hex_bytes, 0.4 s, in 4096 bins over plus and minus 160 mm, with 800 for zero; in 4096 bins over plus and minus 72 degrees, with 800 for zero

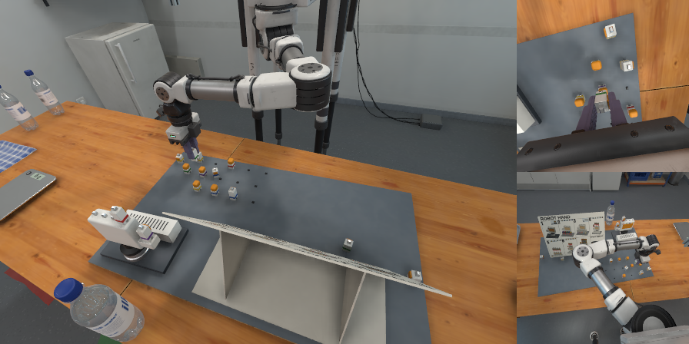R -253 480 604, 0 100 1, 32 -1 95, 21. Base. Camera 591, -5 70 72, 100 8 0

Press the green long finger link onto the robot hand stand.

9763605757FD7FD7E5FFD800800800
